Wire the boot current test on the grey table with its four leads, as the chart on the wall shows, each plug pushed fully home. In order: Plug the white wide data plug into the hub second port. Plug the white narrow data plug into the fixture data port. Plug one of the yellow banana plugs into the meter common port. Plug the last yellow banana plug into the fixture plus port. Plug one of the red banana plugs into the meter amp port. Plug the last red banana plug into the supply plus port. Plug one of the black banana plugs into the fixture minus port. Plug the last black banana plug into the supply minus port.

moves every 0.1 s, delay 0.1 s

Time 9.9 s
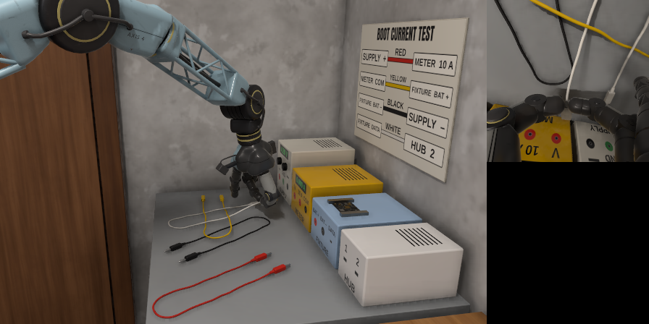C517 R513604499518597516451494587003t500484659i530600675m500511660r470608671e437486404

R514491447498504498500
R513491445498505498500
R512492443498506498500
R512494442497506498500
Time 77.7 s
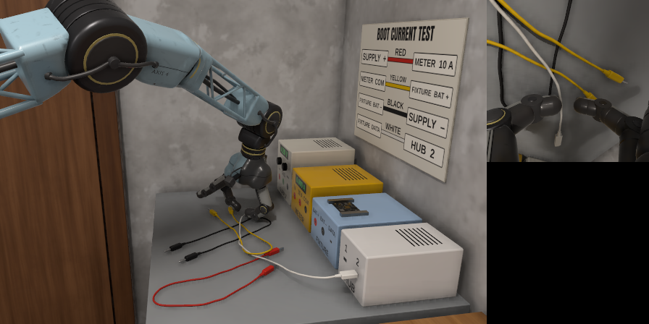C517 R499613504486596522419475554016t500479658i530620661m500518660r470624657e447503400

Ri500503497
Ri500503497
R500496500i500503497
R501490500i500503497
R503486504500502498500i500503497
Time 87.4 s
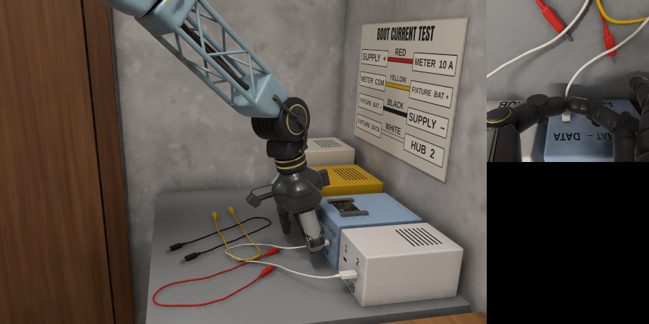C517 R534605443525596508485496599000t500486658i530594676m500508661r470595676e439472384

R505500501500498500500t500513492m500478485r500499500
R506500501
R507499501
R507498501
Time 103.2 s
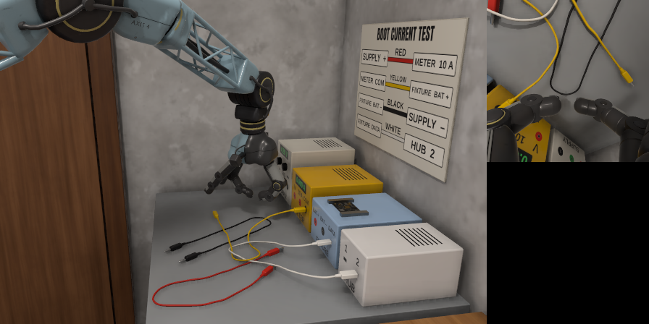C517 R503599494503599513408498539016t500479658i530623659m500518660r470622659e441485397

R458506510506468501500i500502498
R460509510507469501500
R468509508507471502500
R476509506508474503500
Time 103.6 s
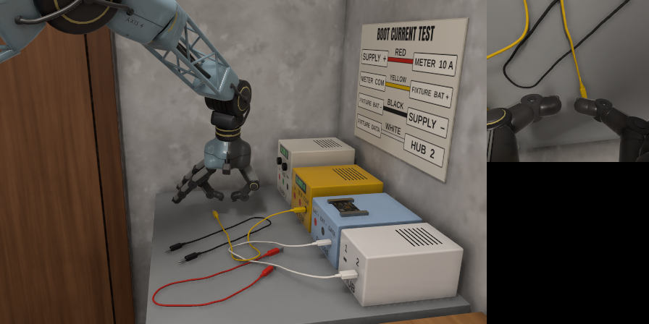C517 R487602498496598521400496498016t500479658i530624657m500518660r470625657e442483392

R487509503507480503500
R494508502505486502500
R497506501503493502500
hold
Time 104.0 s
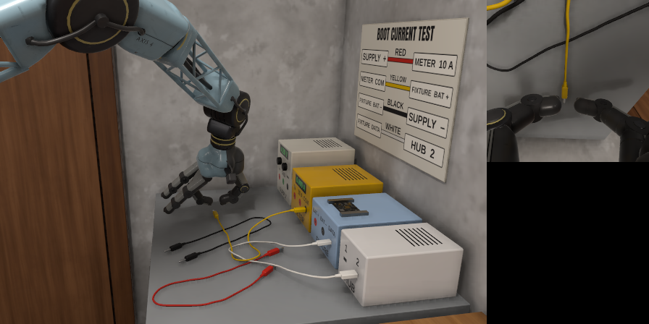C517 R482605500486595526405495470016t500479658i530624657m500518660r470624657e449489386

hold
hold
R501508501
R502516501
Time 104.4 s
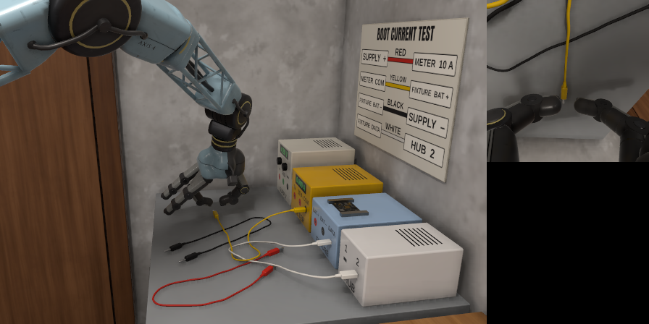C517 R482606500486595527405494470016t500479658i530624657m500518660r470624657e450490386

R501520500
R500519500
R500515499
R500511499
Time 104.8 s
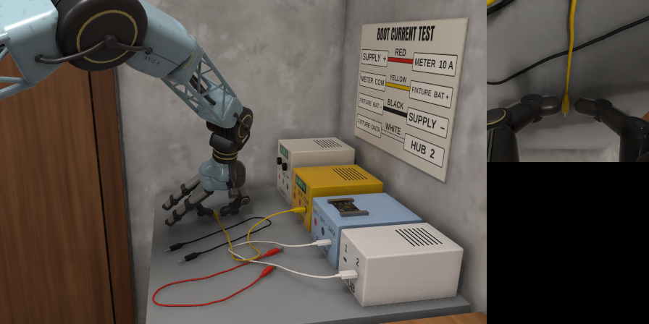C517 R482614500486595527405494470016t500479658i530624657m500518660r470624657e451494387

R500505499
R500502499
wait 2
R500501499t500499501
R500500499500500501500
hold
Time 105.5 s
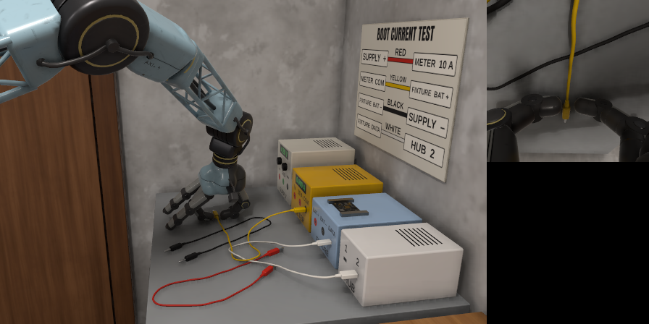C517 R482615500486595527405494470015t500480657i530624657m500518660r470624657e451495388

R500500500
Rt500499501
hold
Rt500501501m500498500
Rt500505500m500495500
hold
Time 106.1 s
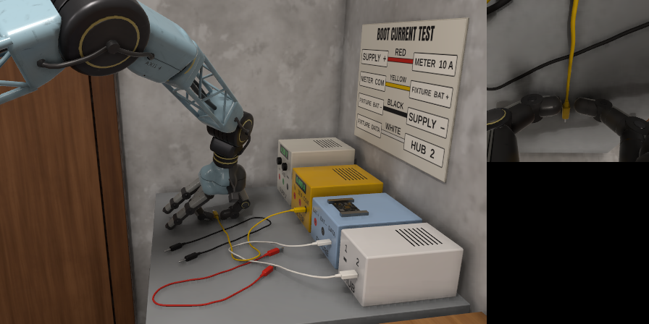C517 R482615500485595527405494470014t500480658i530624657m500517660r470624657e451496388

Rt500504500m500495500
Rt500503500m500495500
Rt500503500m500495500
Rt500504500m500495500
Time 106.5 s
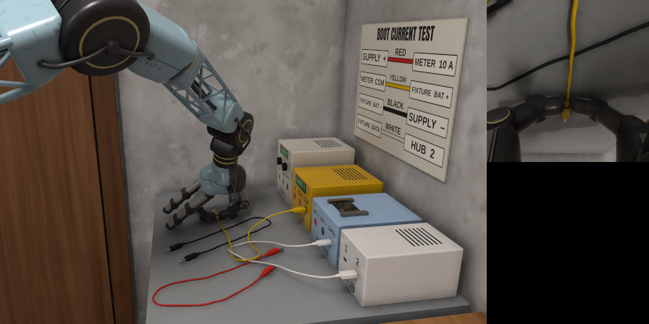C517 R482615500485595527405494470004t500485658i530624657m500512660r470624657e452496388

Rt500501499i500499501m500497498r500499501
Rt500502498i500495505m500493495r500494505
Rt500504496i500493506m500490492r500493506
Ri500493506m500490494r500492506
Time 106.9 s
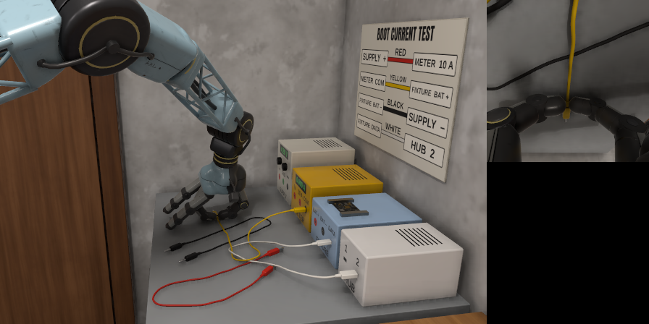C517 R482615500485595527405494470003t500485658i530622659m500511661r470621660e452496388

Rt500506497i500492506m500489494r500492506
Ri500492506m500490495r500492506
Ri500492506r500492505
R500501500i500492506r500492505
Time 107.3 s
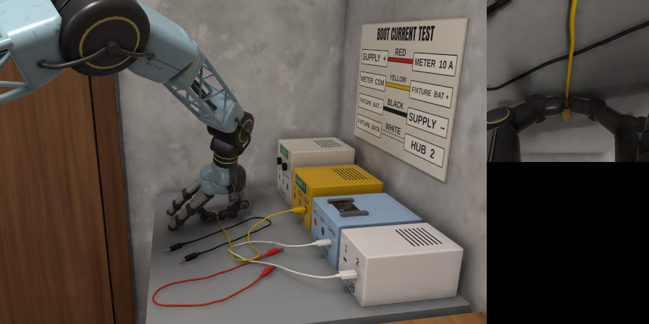C517 R482615500485595527405493470003t500484658i530617663m500511660r470612667e452496388

R500501500t500508496i500492506m500488493r500492505
R500498500t500509495m500486492r500492505
R500495500i500492506m500485491r500492504
R500491500t500510494i500492505r500493503
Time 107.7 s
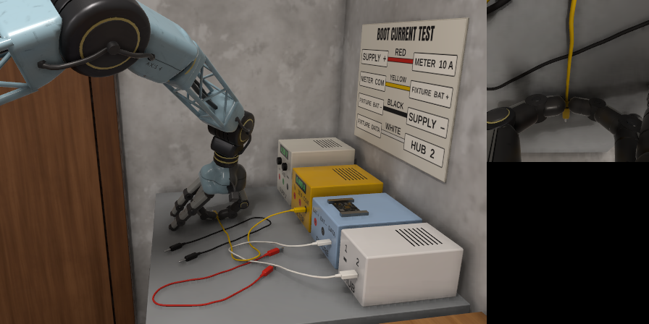C517 R482614500484595527405493470003t500484658i530613667m500511661r470602673e451495387

R500488500i500495503r500495502
R500485500t500507496i500497502m500489494r500496502
R500486500t500505497i500495503m500492496
R501492500i500495503
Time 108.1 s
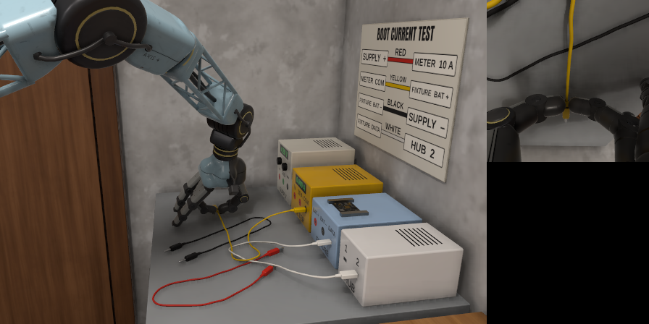C517 R482609500485595527405494470003t500484658i530607671m500511661r470595676e450492386

R501497501i500498501
Ri500499500
hold
R500499499i500497501
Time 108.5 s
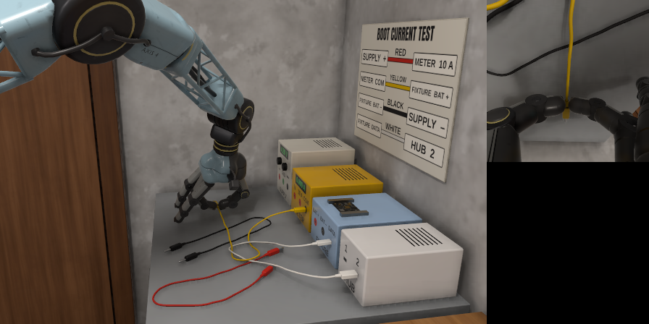C517 R483608500485595527405494470003t500484658i530602673m500511661r470594677e450492386

R501494498499505499500i500496502
R503487497498510499500i500495502
R506481494496516499500i500496502
R511482489495520499500t500506497i500496501m500490495r500501500
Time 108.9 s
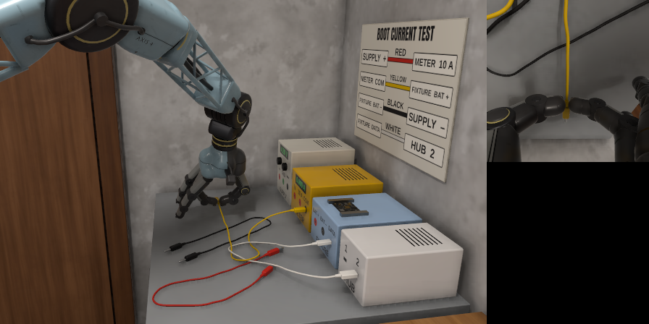C517 R484603499490596526401494484003t500484658i530597675m500511661r470594677e447486387

R515483485494523499500t500507496m500489493
R517485482494524499500t500508495m500487492
R518489479495525499500t500509495m500486492
R518493477496525499500t500510494m500485490
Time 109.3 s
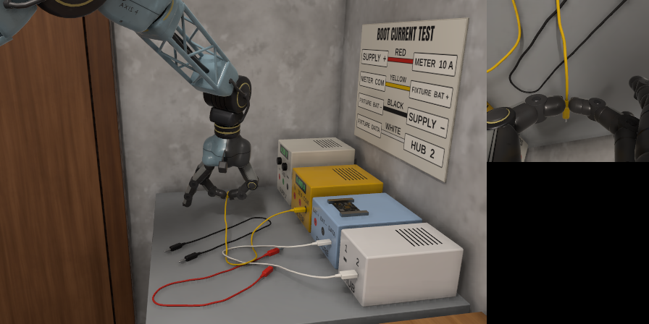C517 R490598492498598521401495516003t500484658i530594676m500511661r470595676e442478388

R518496477497525499500
R519499477498526499500
R519502476499526499500
R520504476500525499500
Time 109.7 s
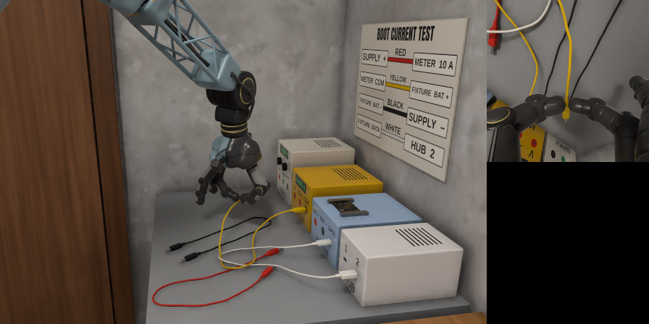C517 R499597481508598516418497556003t500484658i530594676m500511661r470595677e436470388

R521506476500525498500
R522507476501526497500
R523507478501526496500
R524507481501525495500
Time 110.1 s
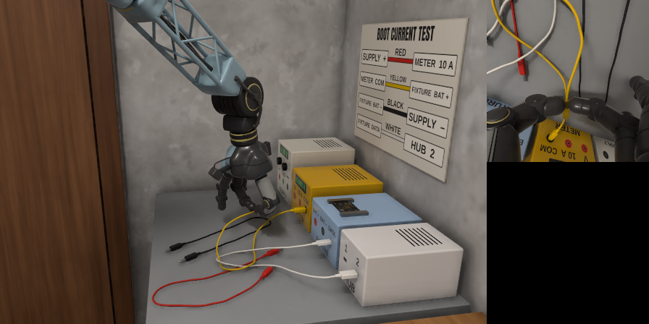C517 R508599472516598514441498581003t500484658i530594676m500511661r470595677e434468389

R524508485501522495500
R523508490501519495500
R520508494500516496500
R515506499500511497500
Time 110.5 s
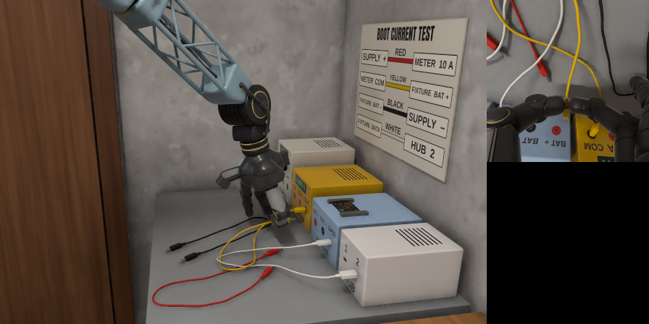C517 R518602466525596509470499595003t500484658i530594676m500511661r470595677e431469394

R508503501500505498500
hold
Rt500508495i500500501m500487492r500499500
Rt500506497i500499501m500491495
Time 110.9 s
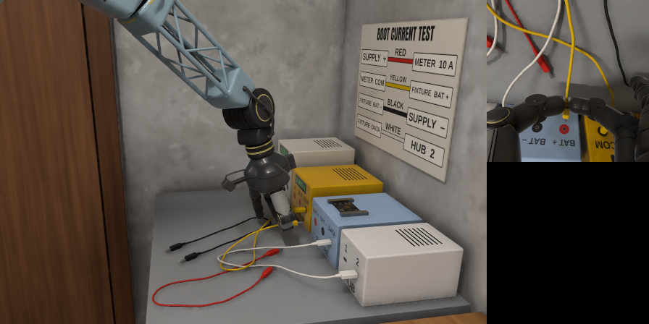C517 R521604466528596507477500597003t500484658i530595676m500511661r470595677e431472398

Rt500505497m500492495
R503500500i500499500
R505500500
R506500500499501500500m500493496
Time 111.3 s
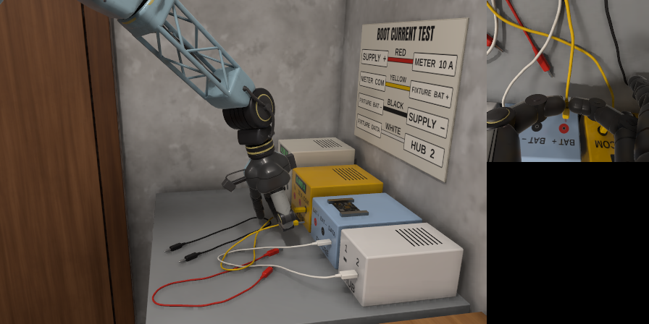C517 R522604466528596507477500597003t500484658i530593677m500511661r470594677e431473398

R506499501
R506499502
R506500501
R505500500
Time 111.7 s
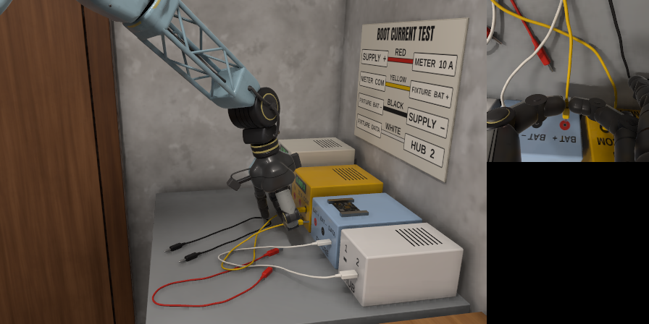C517 R525604466528596506478501597003t500484658i530594676m500511661r470594677e432475399

R505500501
R505500501
R505500501
R504499501
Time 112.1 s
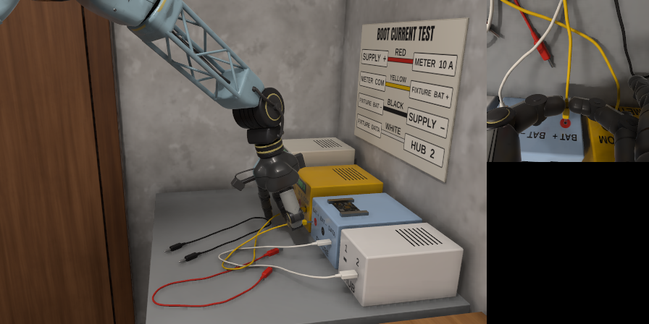C517 R527604467528596506478501597003t500484658i530594676m500511661r470594677e433476399

R504499501
R504500501
R504500500
hold
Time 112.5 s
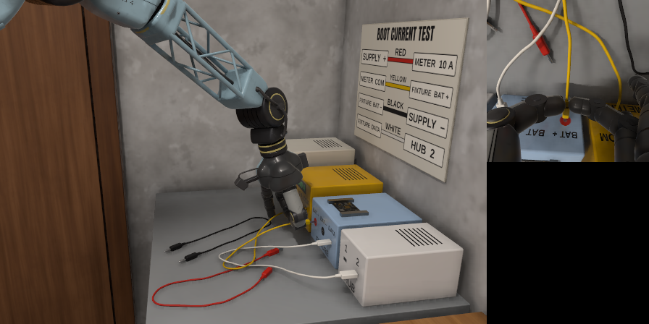C517 R529604467528596506478501597003t500484658i530594676m500511661r470594677e434477399

hold
hold
R501500500500499500500t500507496i500502499m500490494r500502499
R502500500m500488493r500501499
R504500500500498500500t500508495i500501500m500487492
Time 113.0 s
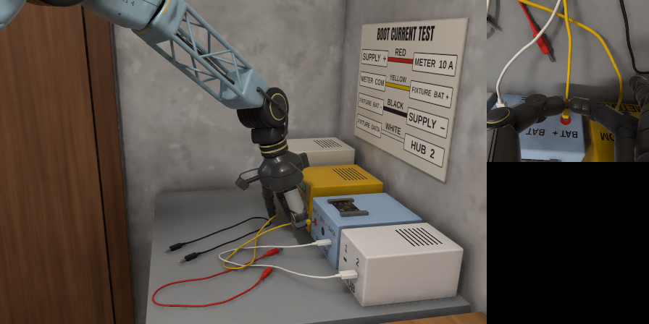C517 R529604467528596506477501597003t500484658i530594676m500511661r470595676e435478399

R505500501t500510494m500485490
R505500501500498500500t500511493m500483489
R505499501t500513492m500481487
R506499501t500514491m500478485
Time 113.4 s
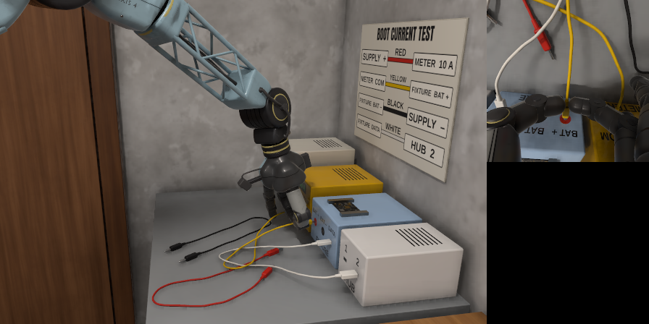C517 R530604467528596507474501597003t500484658i530595676m500511661r470595676e436479398

R506499502t500515491m500476484
R507499502t500515490r500500501
R507499501
R507499501
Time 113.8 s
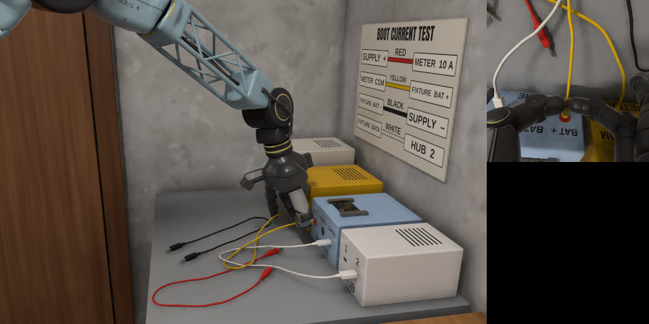C517 R531604468527596506474501597003t500484658i530595676m500511661r470595676e436480398

hold
hold
hold
hold
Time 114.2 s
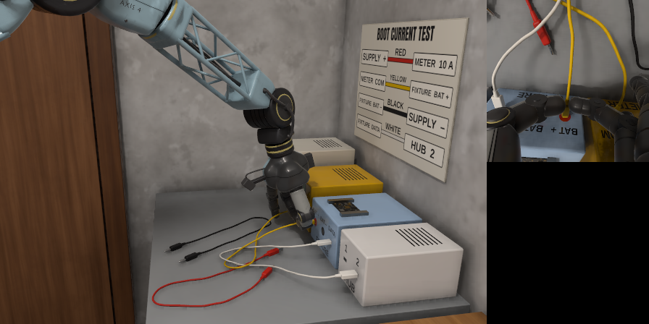C517 R532604468527596507474501597003t500485658i530595676m500511661r470595677e437480398

R505498500
R506498501
hold
R506499500
R505499500
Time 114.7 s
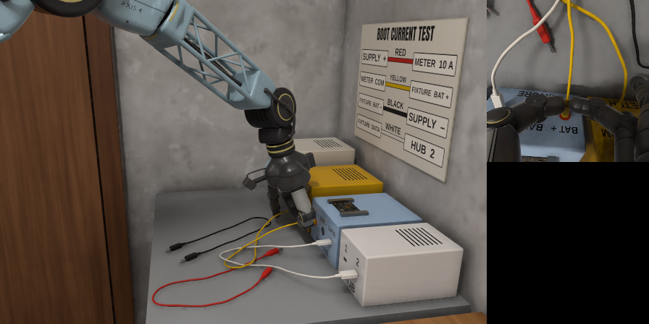C517 R532604468527596507474501597003t500485658i530595676m500511661r470595677e437481398

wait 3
R504499500t500509495m500486491
R503499499t500501500m500498500
Rt500499500m500501500
R502497499
R497489498t500498500m500501500
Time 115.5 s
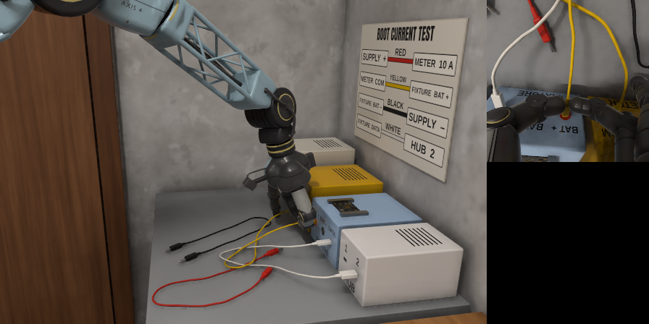C517 R533604468528596507474501597004t500484658i530595676m500512661r470595677e437480398

R490480497t500498500m500501500
R487469497t500495500m500504499
R487465497t500495500i500514492m500506499r500514492
R490470498t500497500i500519489m500505499r500517491
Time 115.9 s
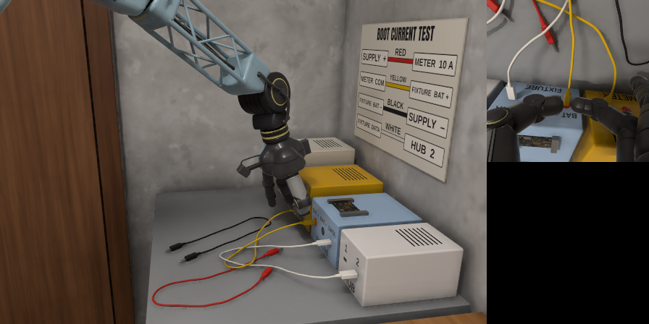C517 R528592466528596507474500597013t500480658i530598675m500516661r470598675e432471395

R494479499i500520488r500516490
R498489500i500516489r500514490
Ri500511492r500511491
Rr500513490
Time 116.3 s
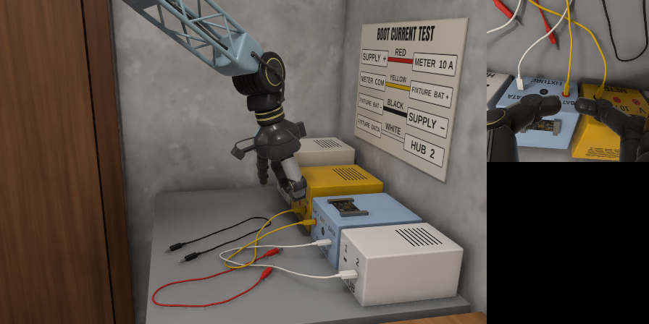C517 R526586466528596507474500597016t500479658i530620661m500519660r470614666e430467394

R500500500i500503497
R498501499t500499500i500502498m500501500r500504496
R490505493t500498500i500503497m500502500
R480509486i500504496
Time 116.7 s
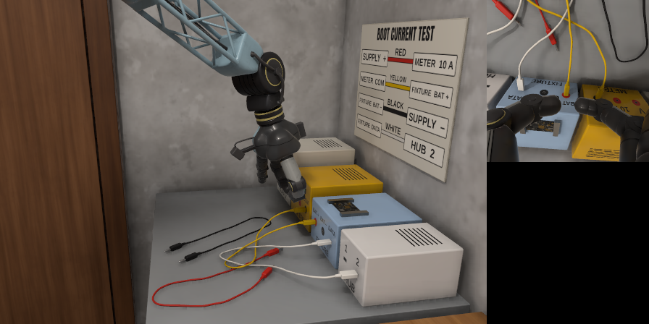C517 R526587466528596507474501597017t500479658i530622660m500519660r470624657e430467394

R470513478500499501500
R463517471500499502500
R460519465500498504500i500503497
R459519462500497506500
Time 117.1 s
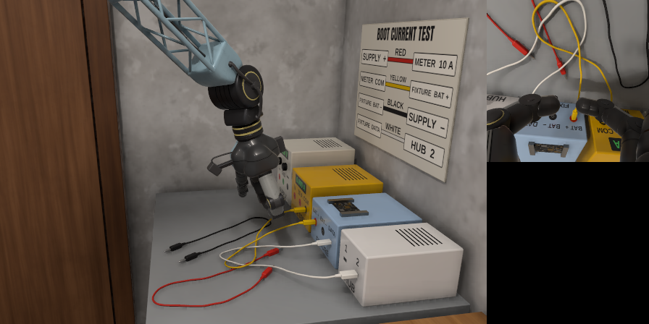C517 R510594453525596508472500596020t500477658i530622660m500521660r470625657e424457388

R458519461500496508500i500503497
R458518463500495508500
R460516467500495508500
R463514471499496509500i500503497
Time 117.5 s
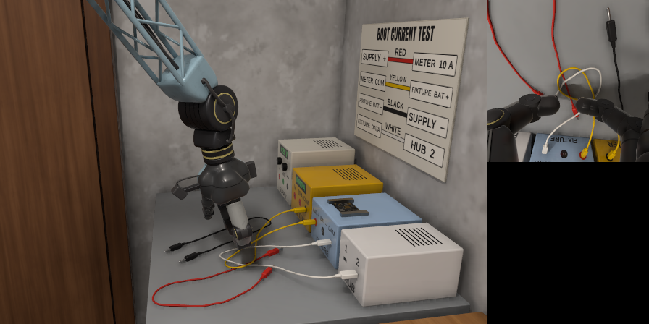C517 R494601439517598509467497594020t500477658i530621660m500521660r470625657e423452380

R472513479499496508500
R482511487499497506500
R491507494500498504500i500503497
hold
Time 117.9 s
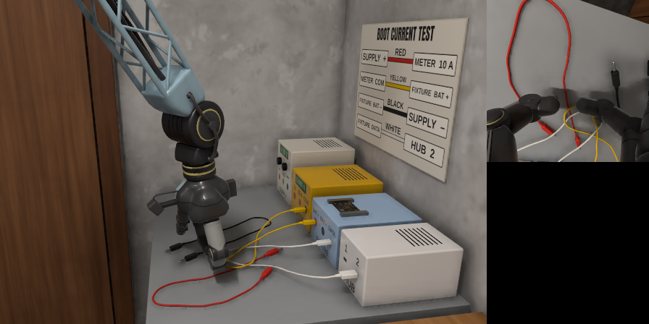C517 R483606431507599509462494592020t500477658i530619662m500521660r470625657e425450372

Ri500503497
Ri500503497
R500502500499500501500i500506494
R501508499498501502500
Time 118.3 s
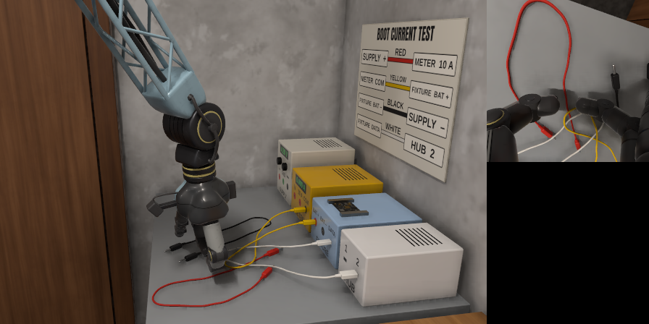C517 R483606431506599509462494592020t500477658i530617663m500521660r470625657e425450371

R502515499497501503500
R502517499
R500516499499500501500
R500512500
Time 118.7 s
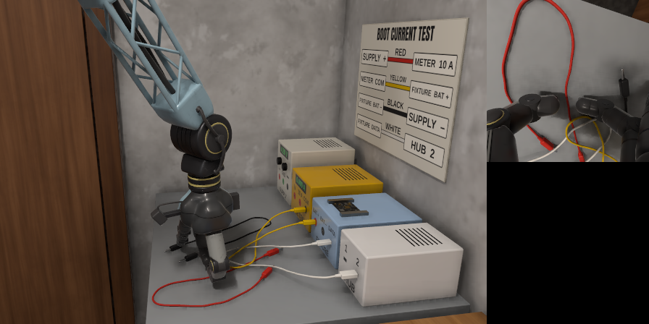C517 R483613431503600506463496593020t500477658i530619662m500521660r470625657e430455374

R501509500
R501506499
R500503499
hold
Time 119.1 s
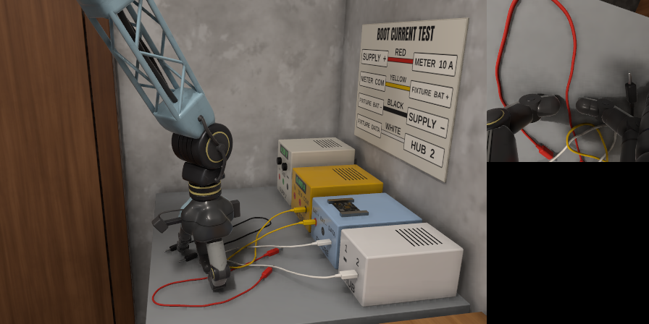C517 R483616431503600506463496593020t500478657i530619662m500521660r470625657e431457375

hold
Rt500502501m500496500
Rt500504501m500495500
Rm500495500
Rt500503501m500495500
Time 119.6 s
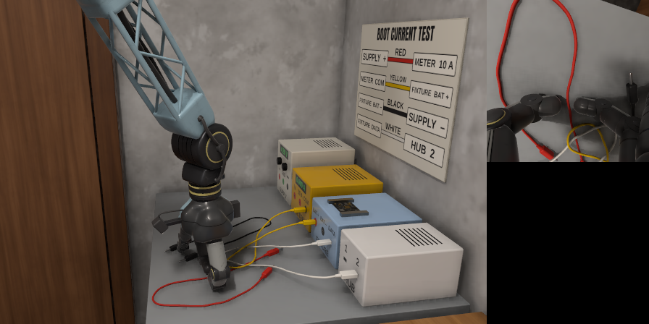C517 R483616430503600505463496593014t500480657i530619662m500517660r470625657e431457375

Rt500503501m500495500
Rm500495500
Rt500503501m500495500
Rt500504501m500495500
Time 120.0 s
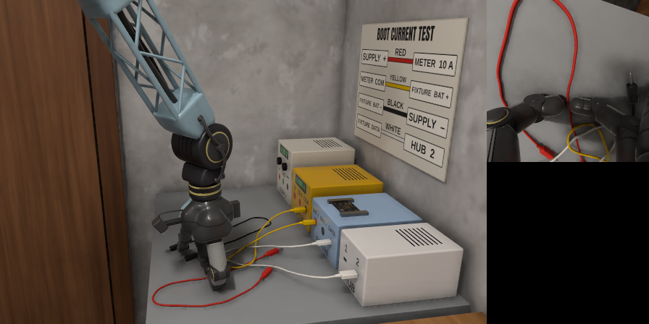C517 R483616430503600505463496593004t500483657i530619662m500511660r470625657e431457375

Rm500496500
R499500500502500501500t500504500m500495500
R498495499504500502500t500504500m500495500
R496492495505499502500t500504500
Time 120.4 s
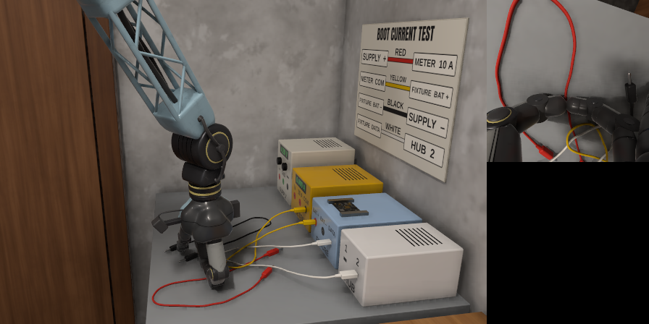C517 R483615430502600508463493593000t500487658i530619662m500506661r470625657e431456373

R492491493506498501500t500505500m500496499
R490494492506498501500t500505499
R491495492505498501500t500506499
R493496494t500502498m500494497r500500501
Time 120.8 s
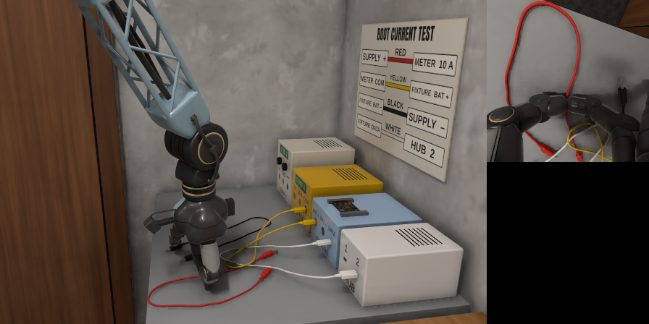C517 R479612427500599516460486591000t500489659i530619662m500507663r470625657e432453363

Rt500504496i500503497m500490494r500495504
Rt500507495i500499501m500486491r500493506
Ri500495504r500490508
Ri500494504r500493505
